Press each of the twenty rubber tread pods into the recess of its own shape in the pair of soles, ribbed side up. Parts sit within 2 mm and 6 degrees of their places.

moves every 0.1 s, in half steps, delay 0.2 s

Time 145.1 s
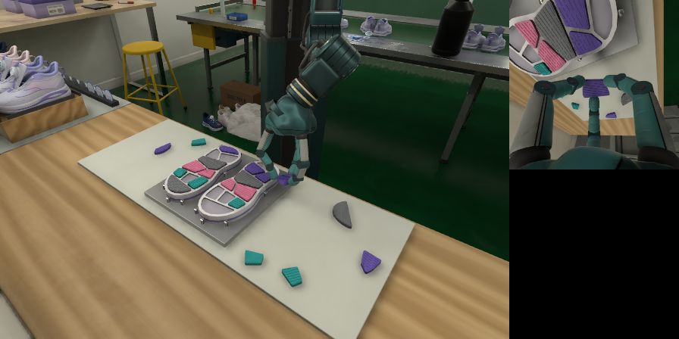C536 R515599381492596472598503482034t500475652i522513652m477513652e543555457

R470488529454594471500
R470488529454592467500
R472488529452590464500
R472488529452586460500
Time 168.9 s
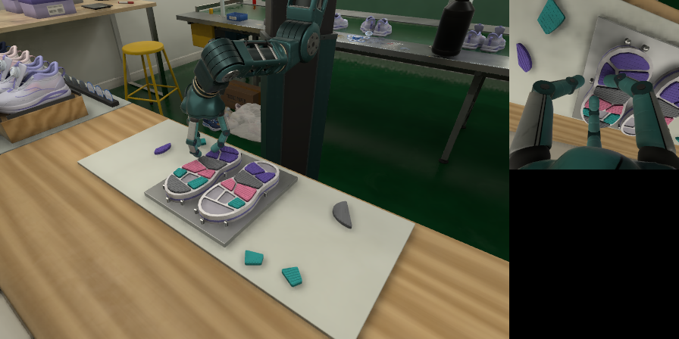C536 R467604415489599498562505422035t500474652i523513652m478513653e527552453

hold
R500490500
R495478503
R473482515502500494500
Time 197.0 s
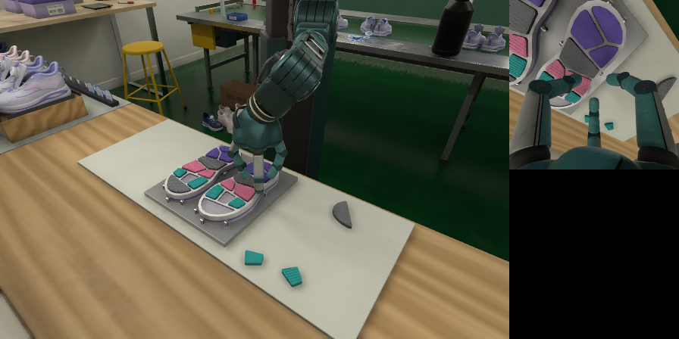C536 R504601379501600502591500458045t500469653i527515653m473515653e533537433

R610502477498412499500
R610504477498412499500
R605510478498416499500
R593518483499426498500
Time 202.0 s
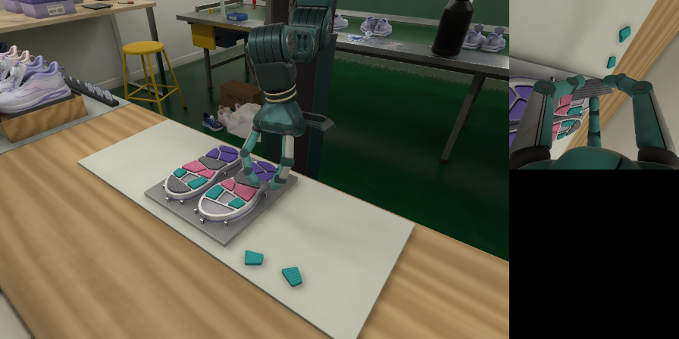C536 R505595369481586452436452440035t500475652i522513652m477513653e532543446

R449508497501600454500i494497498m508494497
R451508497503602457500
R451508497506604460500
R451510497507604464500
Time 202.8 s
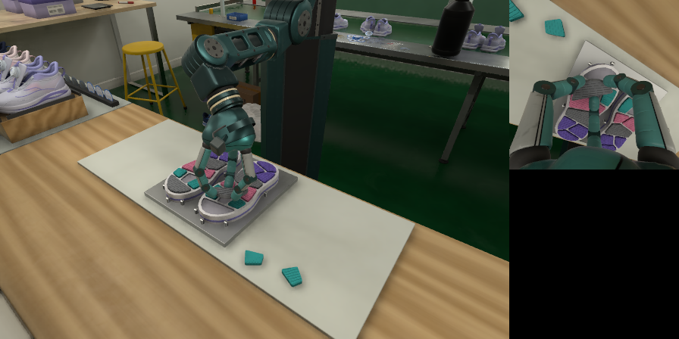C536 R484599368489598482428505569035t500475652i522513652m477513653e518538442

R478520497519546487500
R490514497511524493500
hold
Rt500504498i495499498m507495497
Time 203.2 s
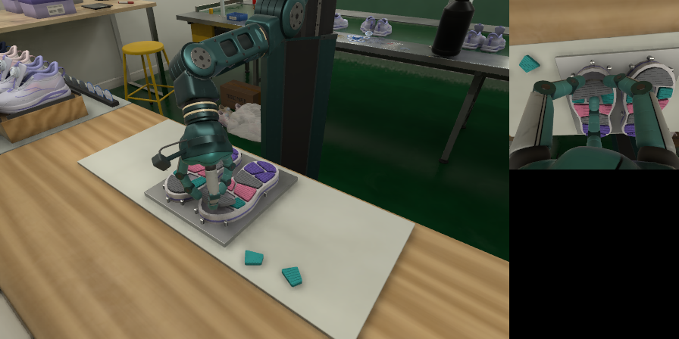C536 R477603368499600498473501596035t500475652i522513652m477513653e513533436

Rt500503499i496499499m506495498
Ri496499499m506495497
Ri496499499m507495497
R499502498502498501500i497500499m505496498
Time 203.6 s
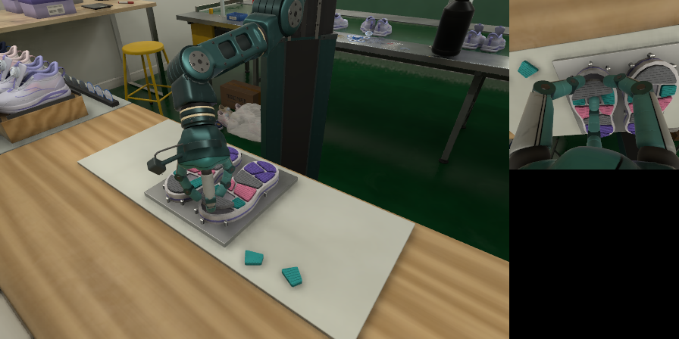C536 R476603368500600500477500597035t500475652i522513652m477513653e513532435

R499506496502494501500i497500499m505496498
R499508496i497500499m505496498
R501512498t500503499i496500499m505496498
R500510500i497500499m504496498
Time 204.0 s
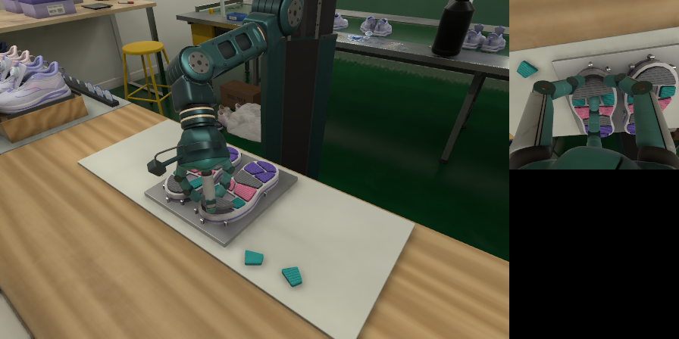C536 R476604367500600500475500597035t500475652i523513652m477513653e512531434

R500506500i497500499m504496498
Rt500502499i497500499m504497498
Ri497500499m504497498
Ri497500499m504497498
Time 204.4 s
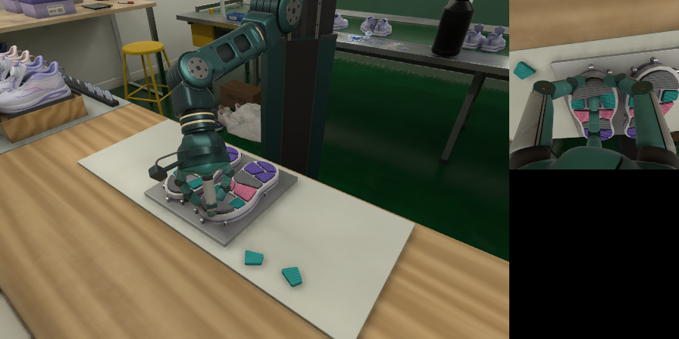C536 R476606367500600501474499597036t500475652i523513652m477513653e511530433

Ri498500500m504497499
R501500498i498500500m504497499
R501500498500502500500t500501500i499500500m502498500
Rt500499500m500500499
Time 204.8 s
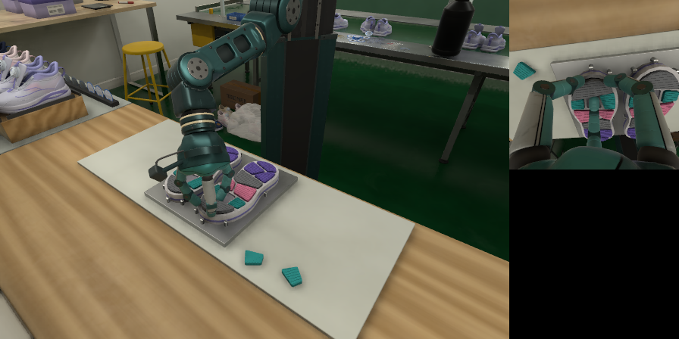C536 R476606367500600500474500597036t500474652i523513653m477513653e511530433

R500500500i501500500m499500500
Rt500498500i502501500m499501500
Rt500498500i502501500m498501500
Rt500496500i503502500m498501500
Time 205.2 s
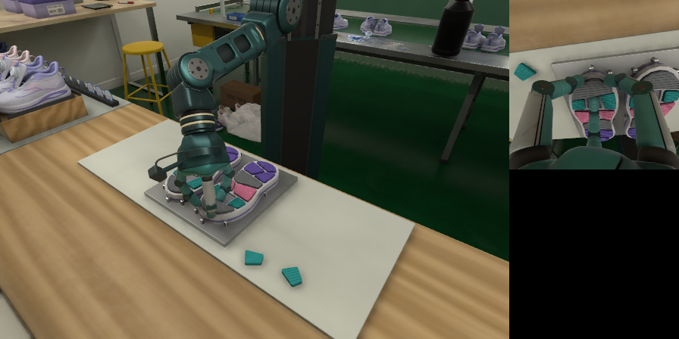C536 R476606367500600500475500597038t500473652i523513653m476514653e511530433

Rm498501500
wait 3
R500494500
R500482500
R520478498498500493500
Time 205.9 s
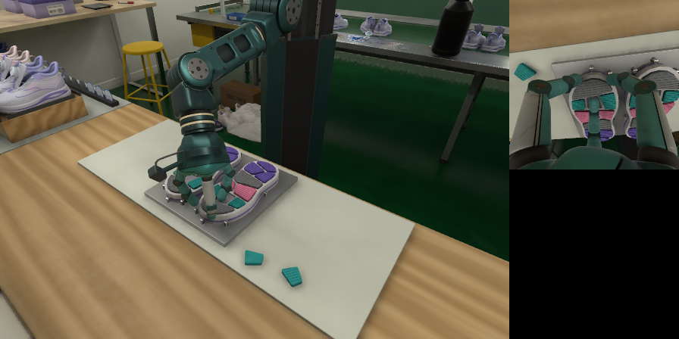C536 R476606367500600500475500597045t500469652i527515653m473515653e511530433

R553484491495500482500
R562498490494500479500
R535512494
R509516499
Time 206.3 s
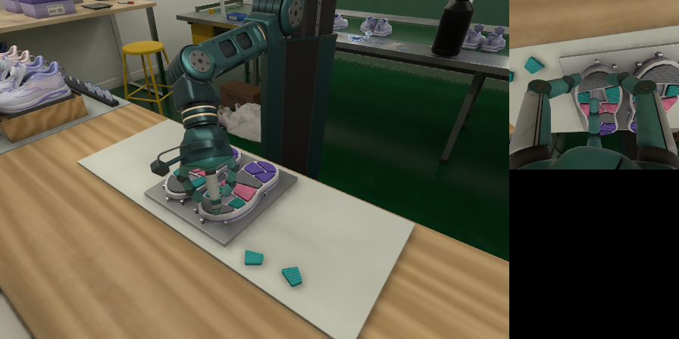C536 R481603366506600499475503597045t500469652i527515653m473515653e513532434

R498510499
hold
hold
Ri502501501
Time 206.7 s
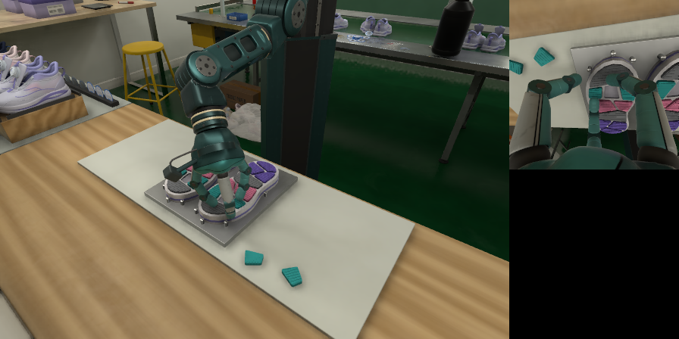C536 R486604365510599497475506597044t500469652i526515652m473515653e514532434

R502496501
R502484501i503502501
R506478487501498504500t500505500i496498500m505497500
R517486464505494512500
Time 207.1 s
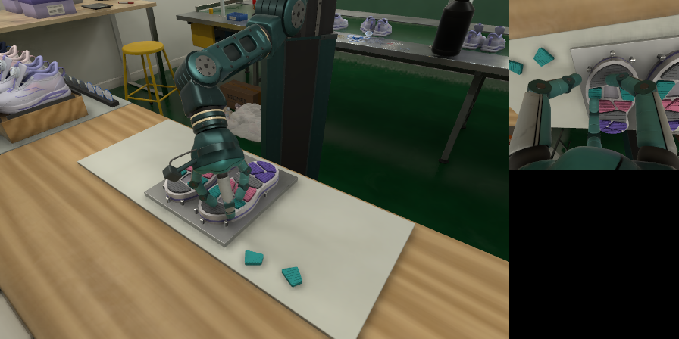C536 R486604365510599497475505597045t500469652i526515652m473515653e514532435

R533484433505490516500t500505500
R545468409504488514500t500506498i492496497m508495497
R546444405501488509500t500501500i499499500m501500500
R539422422499490504500
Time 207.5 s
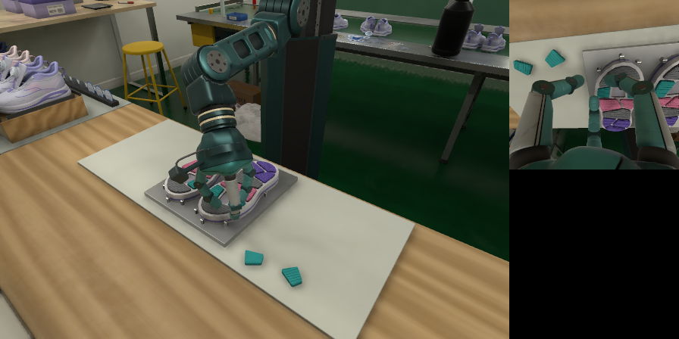C536 R489601358504600500471501596036t500474652i523513652m478513653e516530429

R528416450m497502501
R513426477498498499500
R506450494501498498500
hold
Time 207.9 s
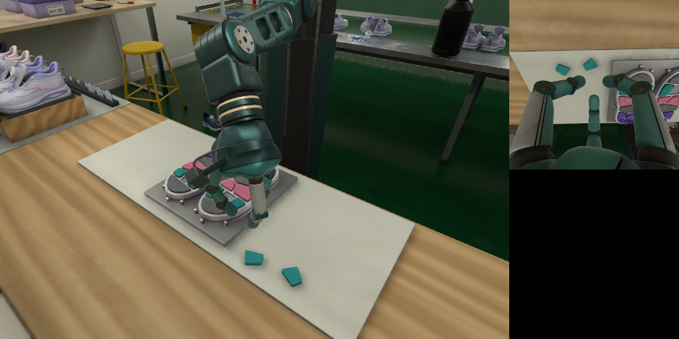C536 R497587342499600500465500594032t500475652i521512652m479512653e518521418

R501496498
hold
hold
R499502502
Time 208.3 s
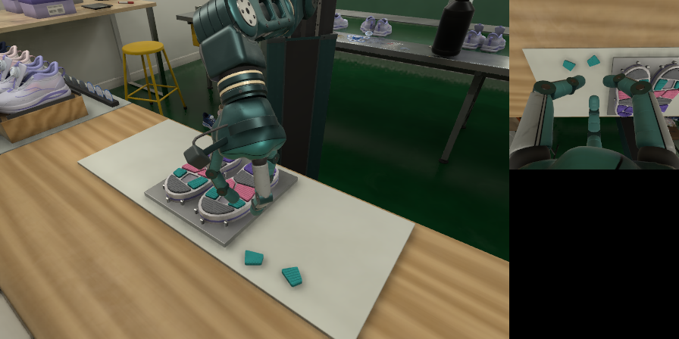C536 R498580341500600500464500593033t500475652i522512652m478513653e518520417

R499512502e501516502
R499528502e501532502
R500544500e500544500
R499554498e500546500
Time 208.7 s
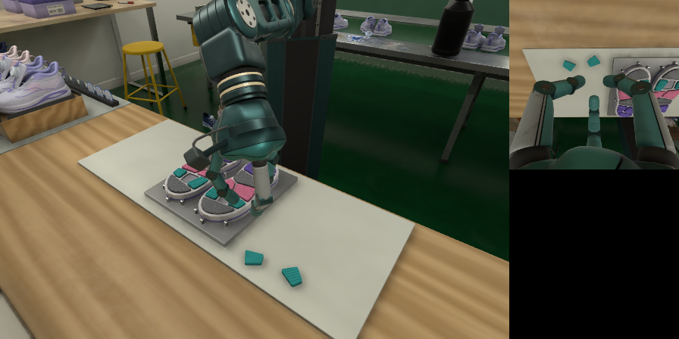C536 R498581341500600500464500593033t500475652i522512652m478513653e518521417

R501560498e500546500
R500550500e502546501
R500546500e502546501
R500544500e502548501
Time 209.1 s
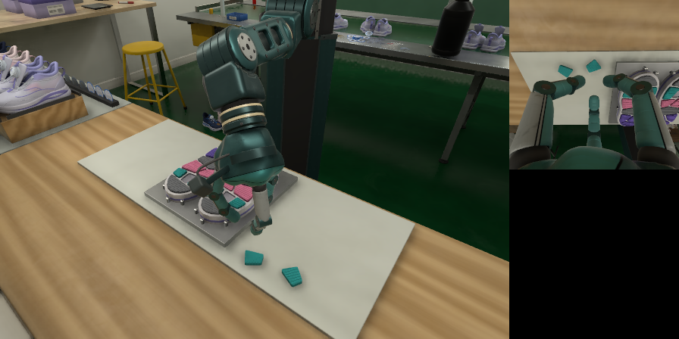C536 R497592341500600501464500593033t500475652i522512652m478513653e518531417

R500544500e502548501
R500546500e501548502
R500548500e501548502
R500540500e501548502
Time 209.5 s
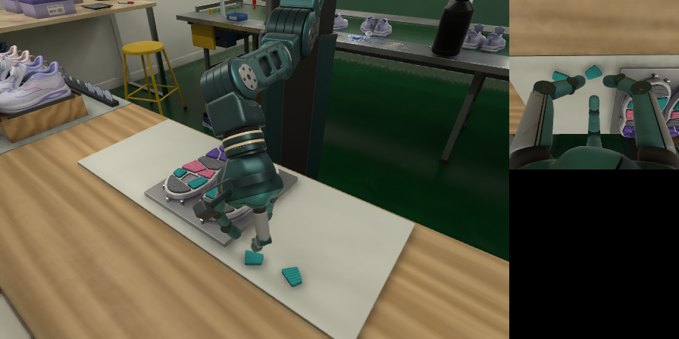C536 R497602341500600500464500593033t500475652i522512652m478513653e518540417

R500526500e502540501
Re502520501
hold
hold
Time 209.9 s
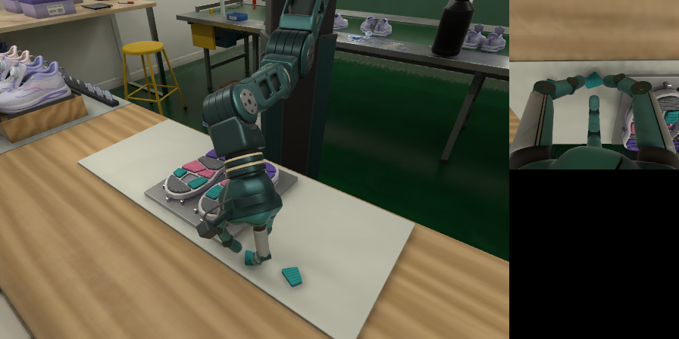C536 R498610341500600500464500593033t500475652i522512652m478513653e518550417

hold
R500502500
R501514498
R501526498499500502500
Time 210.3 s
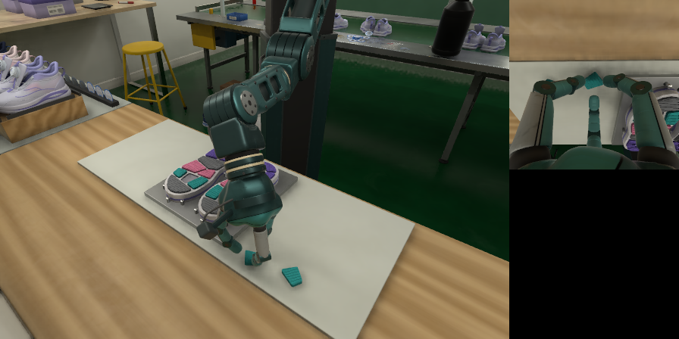C536 R497610341500600500464500593033t500475652i522512652m478513653e518550417

R501526498
R502518501
hold
hold
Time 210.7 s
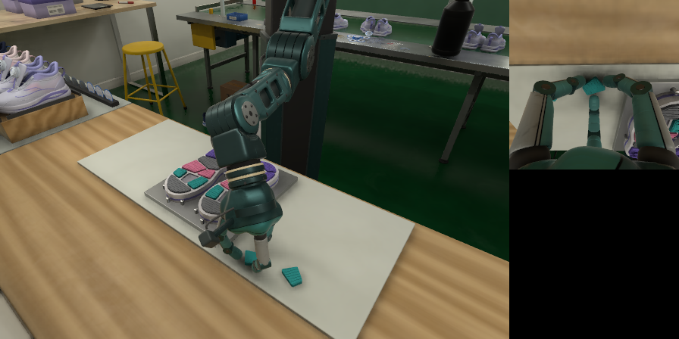C536 R497614340500600500464499593033t500475652i522512652m478513653e519550417

hold
Rt500505500i496498500m504498500
hold
Rt500505500i496497500m504497500
Rt500505500i496497500m504497500
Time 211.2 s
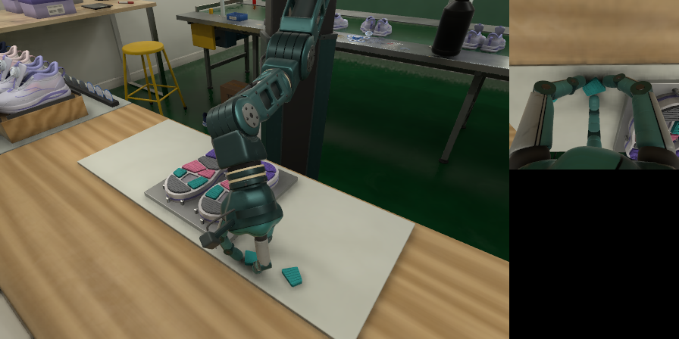C536 R498615340499600500464500593032t500476652i521512652m479512652e519550417

Rt500501500i499499500m501499500
Rt500504498i495497497m506497497
Rt500506497i493496496m508495496
hold
Rm507496497
R500486500
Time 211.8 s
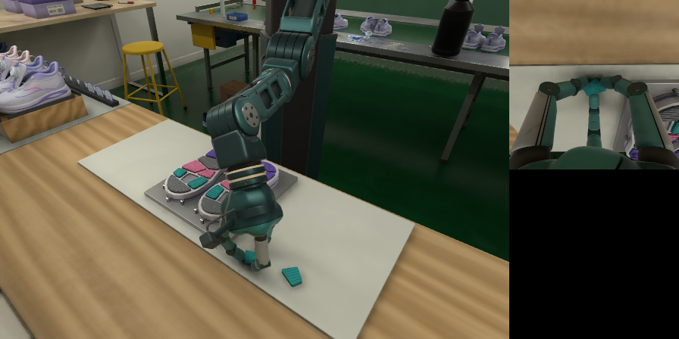C536 R498615340500600500464500593024t500480653i517510652m482510653e519550417

R500460500
R496438505490486505500
R491434516473466515500
R487440529460446521500
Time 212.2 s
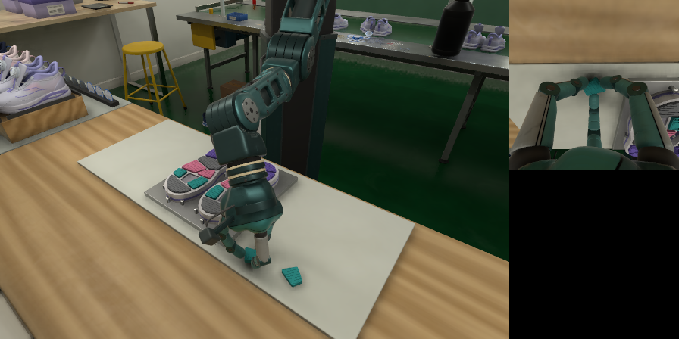C536 R498611340499600500464500593023t500480652i517510652m482510653e519551417

R482452538461428532500
R476464543465414546500
R474478544473410554500
R472484544479410561500
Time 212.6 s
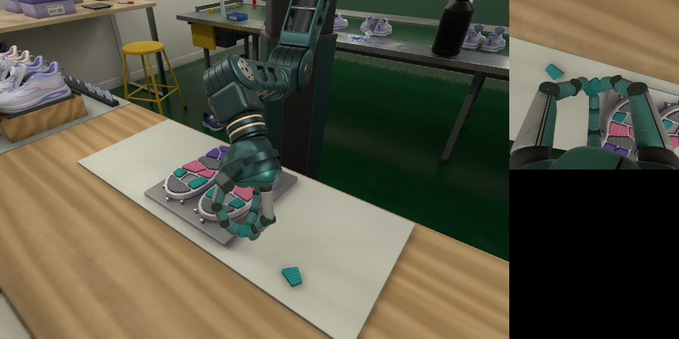C536 R495599345489596475433512574023t500480652i517510652m482510653e520561429

R472486544487414569500
R472488544494418575500
R471488546500424582500
R471490546505430585500
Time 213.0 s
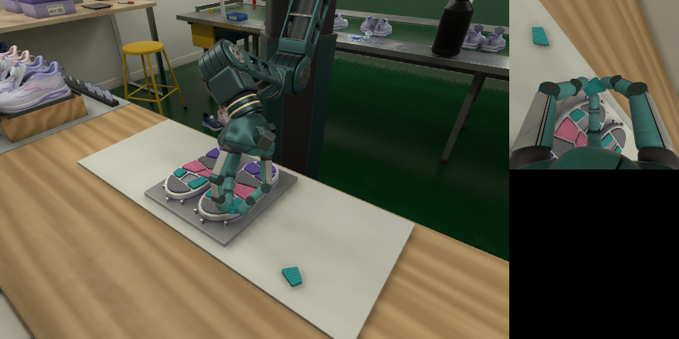C536 R489594353474581448404482519023t500480652i517510652m482510653e521567439

R474492544511436587500
R473494542519440587500
R473496542532442587500
R470500543543444584500
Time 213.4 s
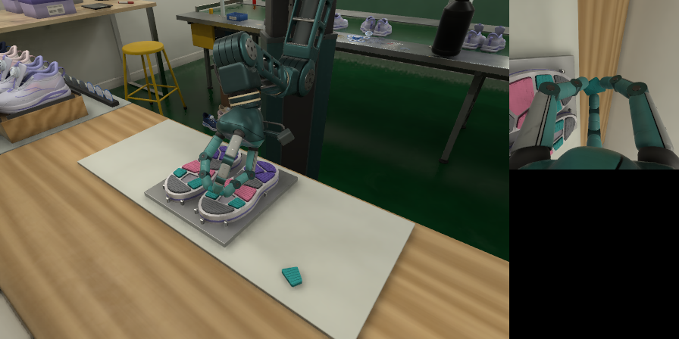C536 R482591362462563432432431474023t500481652i517510652m482510653e525572446

R473502542557444574500
R471504541567444562500
R471508539574442552500
R469512539579438543500
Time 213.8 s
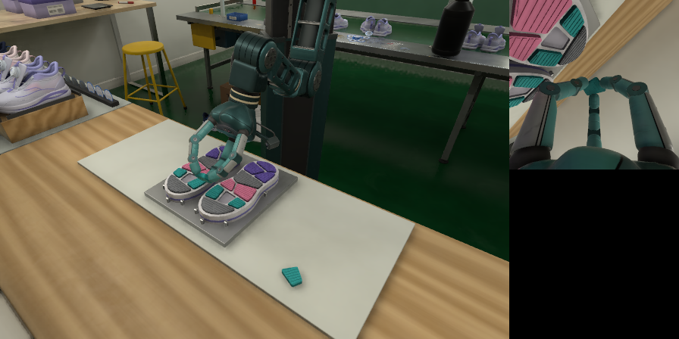C536 R476590371456558432497423437023t500481652i517510652m482510653e530574450

R470514537580430533500
R467518538580426525500i495497498m507495496
R467520538578422513500
R470522537573420501500
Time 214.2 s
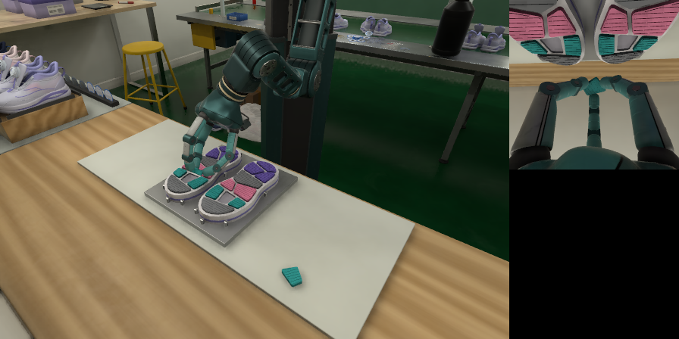C536 R470593380463578449550471418023t500481652i517510652m482510653e529573446

R471526533566422489500
R475530528557430478500
R479530521543446476500
R485526514529464480500
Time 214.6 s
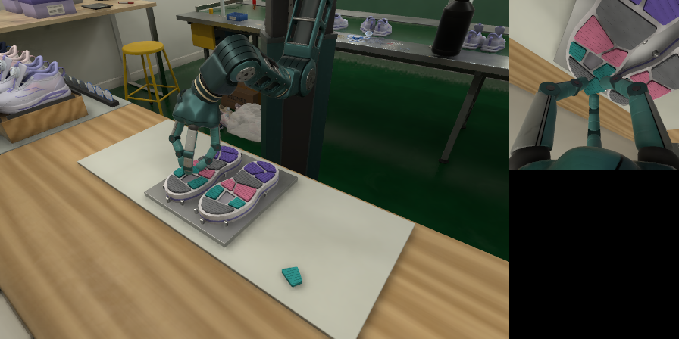C536 R465598388482596479589507454023t500481652i517510652m482510652e524570443

R495514509514482488500m506495497
hold
hold
hold
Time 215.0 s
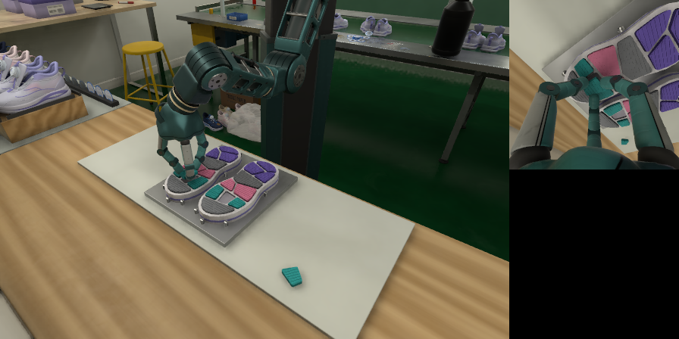C536 R462604392500600500598500482023t500481652i517510652m482510652e517566439

R498506499499498502500i496498498m506495497
R498510501500494500500t500504498i497498499m505496498
R499508502t500503498m504497498
Ri498499499m503497498
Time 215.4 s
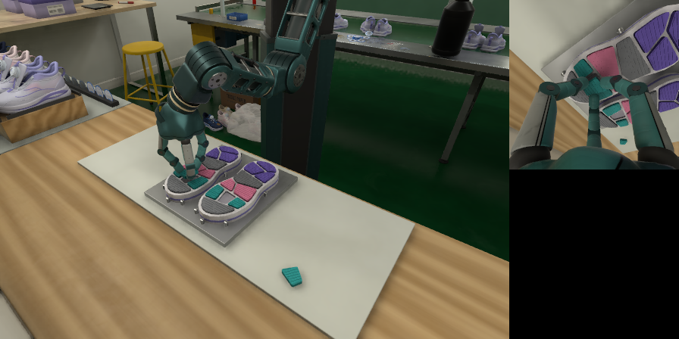C536 R462604392500600500599500483023t500481652i517510652m482510652e518566439

Rt500503499m503497498
Rt500502499
R500500500i499499500m503497499
Rm503497499
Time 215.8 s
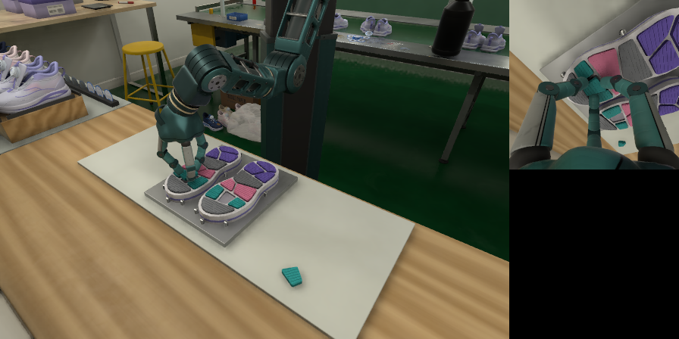C536 R462605392500600500599500485024t500481652i517510652m482511652e518566440

R499500502500502500500t500502500m502498500
Rt500501500i499500500m501499500
Rt500499500i500500499m500500499
Ri501501499m499501499
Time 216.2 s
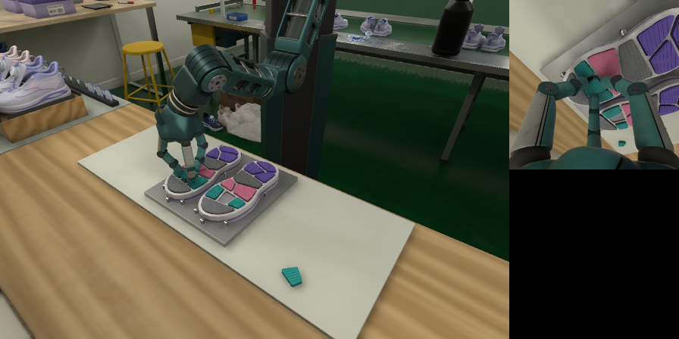C536 R462605392500600500599500484025t500480652i518510653m481511653e518567440

Rt500498500i502501500
Rt500497500i503502500m498501500
Rt500496500i503502500m498501500
Rm498501500
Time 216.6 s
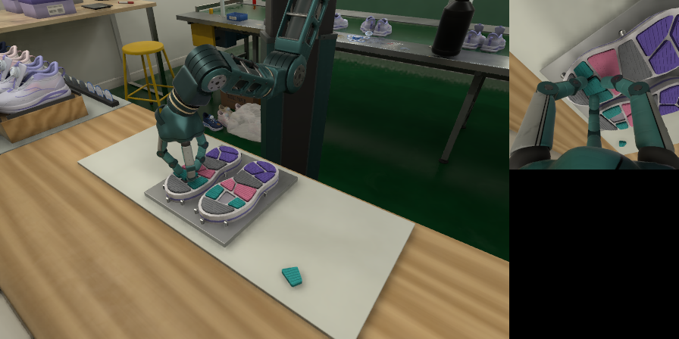C536 R462605393500600500599500484027t500479652i519511652m480511652e518566440

Rt500498500i502501500
hold
R501500498
R496500493
R490498484m499500500
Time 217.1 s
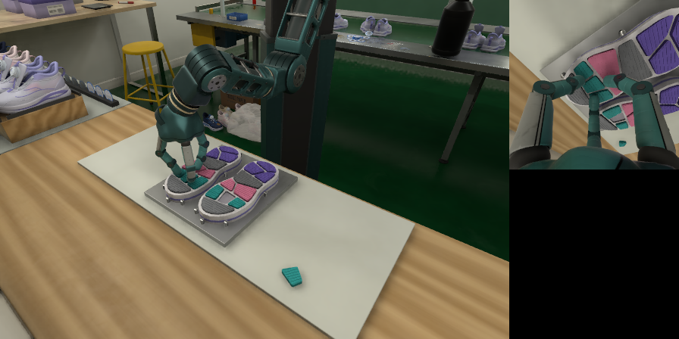C536 R462605393500600500599500484034t500475652i522513652m478513652e518566440

R491492487
R496488493499500502500
R491490489491500510500
R485494481483500516500
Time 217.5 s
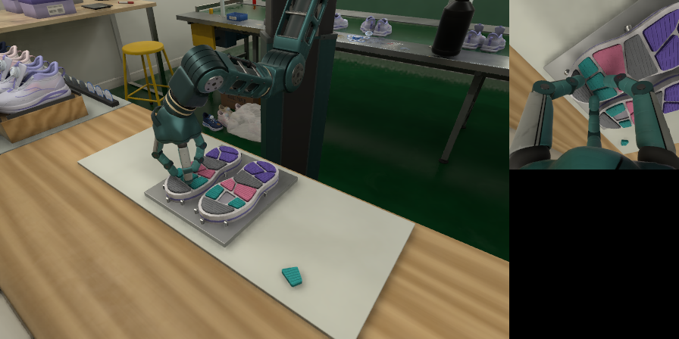C536 R460604390500600500599500484035t500474652i522513652m478513652e516565438

R490508486486500510500
R495518494
R498516499
hold
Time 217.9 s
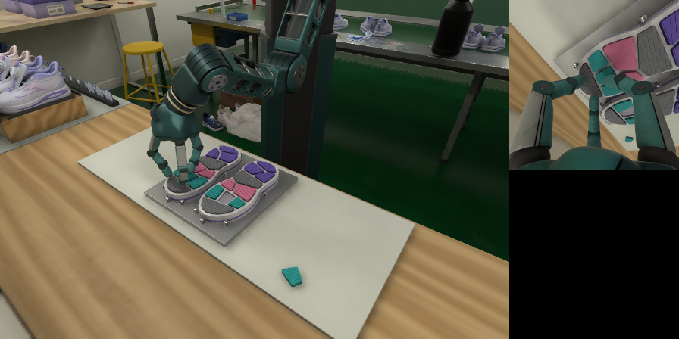C536 R458603387493599492599506484035t500474652i522513652m478513652e518566439

Ri501501501
hold
R500504500i501501502
R500492500
R502480499500498500500m501500500
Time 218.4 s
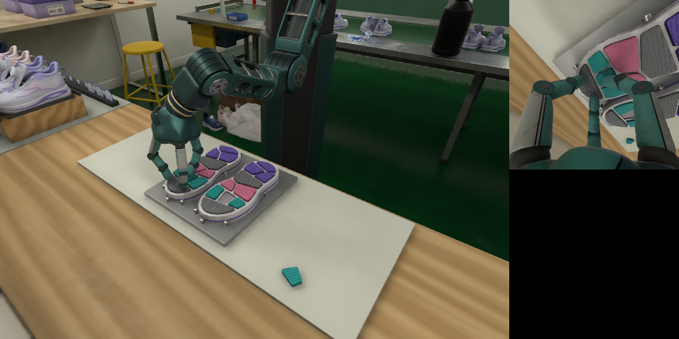C536 R458605387493599491599506484034t500474652i522513651m478513652e518566440

R516482482502490501500t500503499i497498499m504498499
R536492463505480497500t500501500i499499499m501500500
R559500443509470497500
R577500427510462495500t500499501
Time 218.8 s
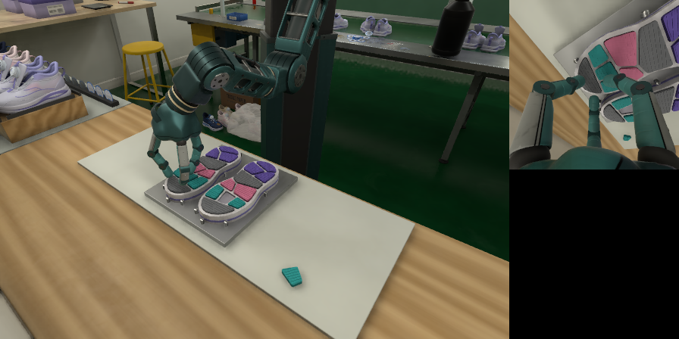C536 R460602385493599492599506488032t500476652i521512652m479512652e518566439

R586500418509456497500
R585498413507454496500
R587500414506454495500
R587500414503456497500
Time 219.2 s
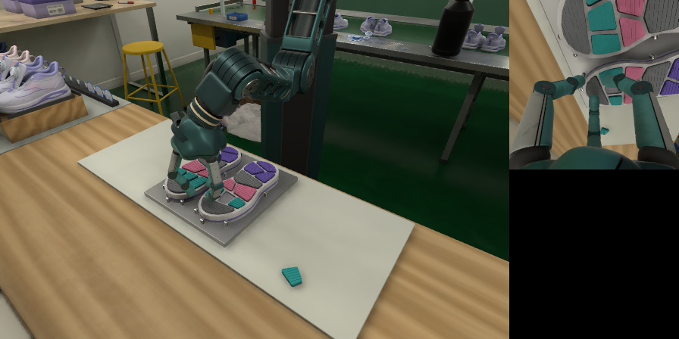C536 R476602370497600498599503517033t500475653i522512652m479512652e522564432

R588500412501456498500
R588500412500458500500
R587500414498458499500
R587502416498458499500
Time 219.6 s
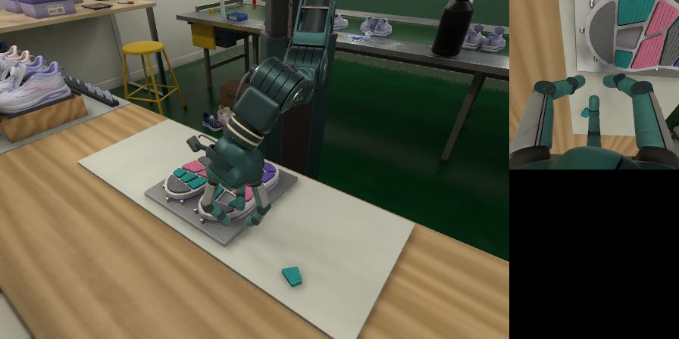C536 R494602352499600501588500547033t500475653i522512652m479512652e528559422

R580510422498464499500
R568520435498470499500
R541536460499482498500
R515544486
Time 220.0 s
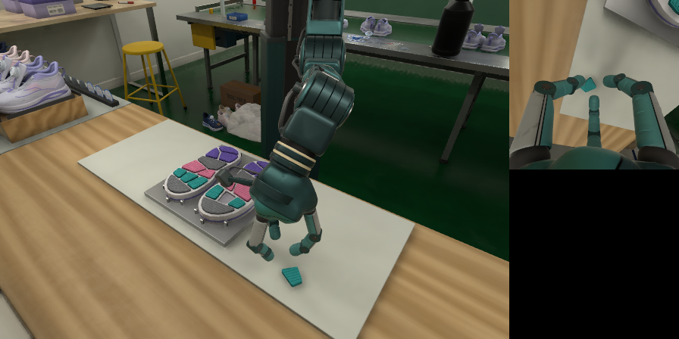C536 R511604335499600501572500570033t500475653i522512652m479512652e534551413

R500532500498500499500
R498512501
hold
hold
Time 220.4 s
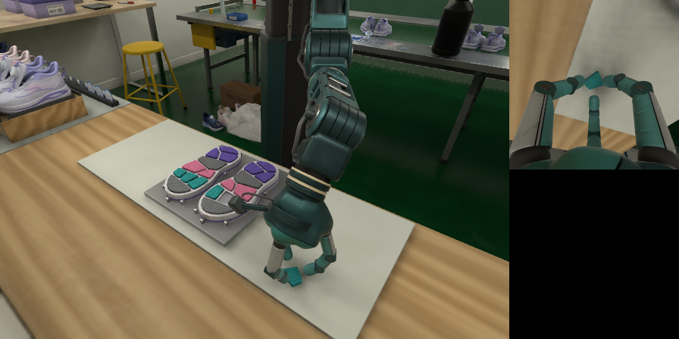C536 R515610331500600500568500574033t500475653i522512652m479512652e536547409

R499512502
R499524504
R499524504500498500500
R498516501
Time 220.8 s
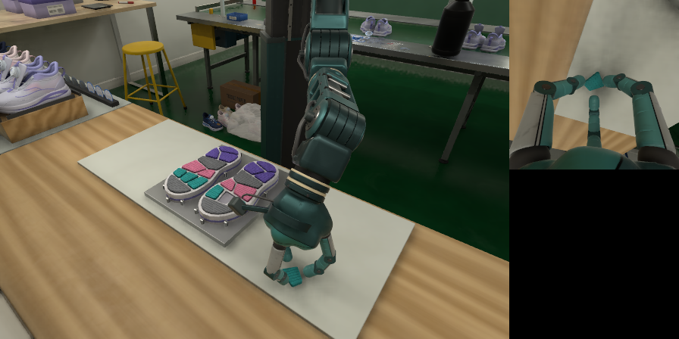C536 R515612331500600500568500573033t500475653i522512652m479512652e536548409

R499508502500500500500
R500502500
Rt500499500
Rt500503500i498499501m501499501
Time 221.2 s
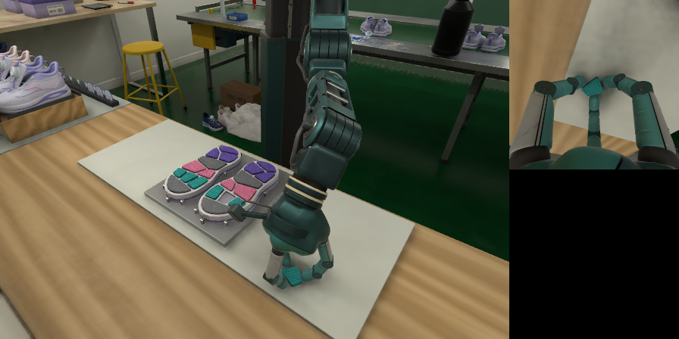C536 R515615332500600500567500574033t500475653i522512652m479512652e536548410

Rt500505500i496498501m503498501
Rt500505500i496498500m504498500
Rt500505500i495497500m505497500
Rt500501500i495497500m501499500
Rt500502499i498499499m502499499
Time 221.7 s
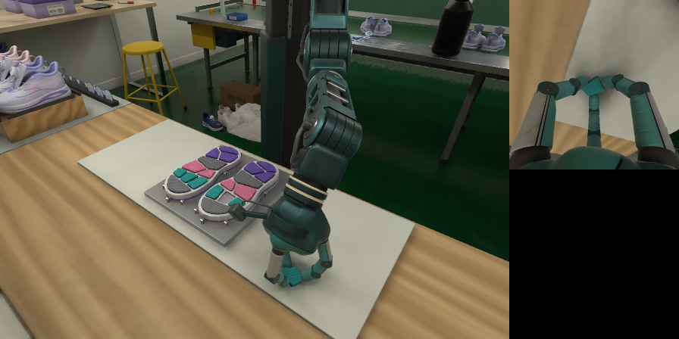C536 R515615332500600500568500574027t500479653i519511653m480511653e536548409

Rt500505498i495497497m506496497
Rt500507497i493496496m509495496
Rt500505498i495497498m506496498
Ri495497498
hold
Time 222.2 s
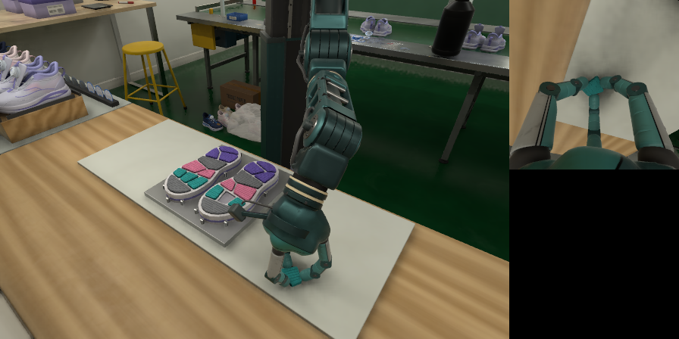C536 R515615332500600500568500574023t500481653i517510652m482511653e536548409

Ri496497498m505497498
hold
R500498500t500505498i495497497m506496497
R500474500t500506498i494496497m507495497
R496448505500502500500t500505498i495497498m506496497
R478438531500518500500t500504498i496498498m505496497
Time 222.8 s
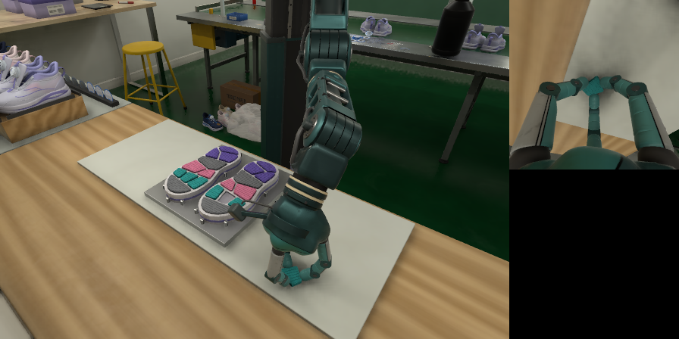C536 R515614332500600500568500574023t500481653i517510652m482511653e536548410

R454448561500536500500t500505498m506496497
R438470586500552500500i495497498m506496497
R431490596500562500500t500506498i494497498m507495497
R427500601502566501500m507495497
